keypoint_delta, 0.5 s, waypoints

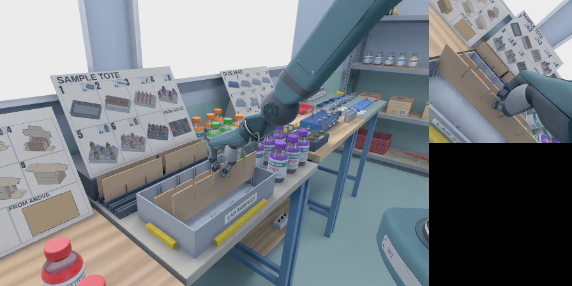R 25 321 600, -5 99 13, -80 -11 59, 0, tips 15 41 123, 20 53 125, 5 53 125. Base. Camera 412, 1 37 93, 100 -3 0

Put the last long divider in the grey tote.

R499512500502500497502500498t504529485i500480490m500489494 B500500501
